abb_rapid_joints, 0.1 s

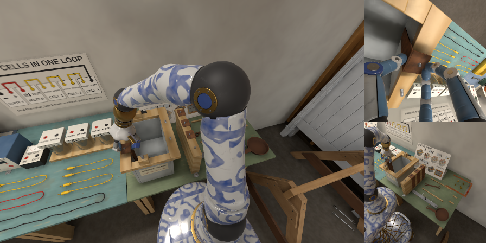R joints 6 18 40 111 8 45 -61, 417 278 234, 1 34 -94, 4 94 34, 25, tips 0 -47 146, 6 4 146, -5 5 147. Torso joints 530. Base. Camera 16 129 773, 64 -19 -74, -29 -96 0
MoveAbsJ [5.5,17.8,39.9,110.9,7.6,44.5,-60.6], vmax, fine, tool0;
g_MoveTo 24.8;
Set_thumb [0.0,-47.1,146.4];
Set_index [6.1,4.4,146.4];
Set_middle [-4.6,4.7,146.6];
Set_torso [529.9];
Set_base [0.0,0.0,0.0];

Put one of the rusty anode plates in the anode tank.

MoveAbsJ [5.2,18.5,39.6,111.6,7.1,43.2,-60.6], vmax, fine, tool0;
g_MoveTo 23.2;
Set_thumb [0.0,-31.4,143.5];
Set_index [-10.9,-6.5,134.4];
Set_middle [12.7,-7.4,133.7];
Set_base [0.1,0.0,0.0];
